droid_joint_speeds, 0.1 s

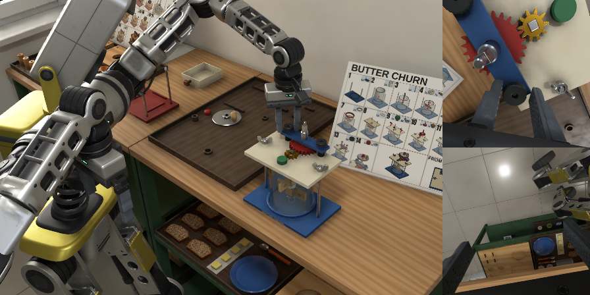R joints 117 57 -69 130 -49 111 -162, 249 -198 331, 0 0 -100, -91 41 0, 110. L joints -41 136 32 94 124 -72 140, 461 311 208, 0 0 -100, -92 -40 0, 33. Torso joints 437. Base. Camera 756 -806 970, -33 75 -58, 93 35 -7

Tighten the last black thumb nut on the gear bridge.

[0.00, 0.00, 0.00, 0.00, 0.00, 0.00, 0.00, 0.00, 0.00, 0.00, 0.00, 0.00, 0.00, 0.00, 0.00, 0.70, 0.000, 0.000, 0.000, 0.00]
